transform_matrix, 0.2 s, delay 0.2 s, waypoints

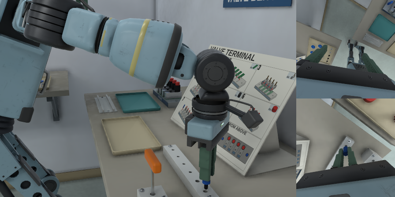R 294 -760 69, 0 0 -100, -83 -55 0, 14. L 330 278 391, 0 0 -100, 0 -100 0, 110. Base. Camera -52 -1196 381, 42 86 -28, 90 -44 -1
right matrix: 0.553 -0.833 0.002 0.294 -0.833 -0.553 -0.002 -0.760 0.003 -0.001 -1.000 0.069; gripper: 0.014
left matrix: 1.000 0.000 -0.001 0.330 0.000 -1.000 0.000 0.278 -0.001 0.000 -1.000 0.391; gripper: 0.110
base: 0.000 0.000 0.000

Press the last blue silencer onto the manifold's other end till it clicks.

right matrix: 0.559 -0.829 0.000 0.306 -0.829 -0.559 0.000 -0.709 0.000 0.001 -1.000 0.143; gripper: 0.008
left matrix: 1.000 0.000 0.000 0.330 0.000 -1.000 0.000 0.279 0.000 0.000 -1.000 0.391
